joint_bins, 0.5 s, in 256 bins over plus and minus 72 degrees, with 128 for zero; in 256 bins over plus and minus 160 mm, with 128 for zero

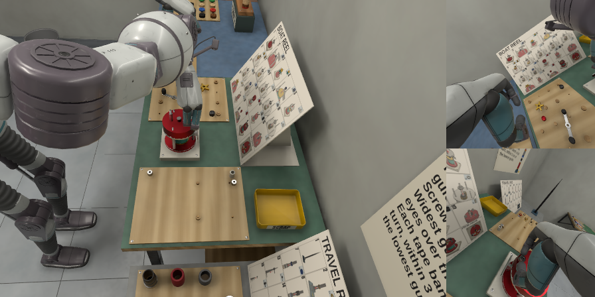R joints 87 14 -103 87 67 -109 161, 642 -7 106, 0 0 -100, 8 -100 0, 7, tips 24 38 133, 26 78 134, 9 54 86. L joints 60 68 -65 121 42 -64 58, 606 304 188, 0 0 -100, -100 0 0, 13, tips 24 -35 134, 26 -81 135, 9 -54 93. Torso joints 559. Base. Camera 643 -603 728, 11 62 -78, 99 -7 8

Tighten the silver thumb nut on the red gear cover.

139 139 111 154 99 160 76 16 128 128 128 128 128 128 128 128 130 128 128 128 128 128 128 128 29 128 128 128 128 128 128 128 128 128 128 128 128 128
